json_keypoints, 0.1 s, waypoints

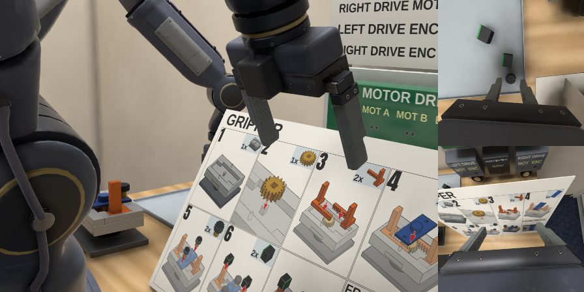R 352 -241 272, 42 0 -91, -1 -100 0, 110. L 519 95 58, 0 0 -100, -20 -98 0, 39. Base. Camera -29 -571 379, 61 76 -22, 79 -62 1
{"right": {"points": [300.7, -240.9, 380.3, 352.1, -175.9, 271.9, 351.3, -305.8, 271.4]}, "left": {"points": [518.3, 95.3, 177.9, 512.7, 66.0, 58.0, 524.8, 124.1, 57.9]}, "base": [0.0, 0.0, 0.000]}

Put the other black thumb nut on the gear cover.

{"right": {"points": [302.1, -239.9, 380.9, 352.4, -175.3, 271.7, 351.1, -305.3, 271.7]}, "left": {"points": [517.5, 95.1, 171.9, 511.3, 62.3, 51.9, 524.8, 127.3, 51.9]}, "base": [0.4, 0.3, 0.000]}
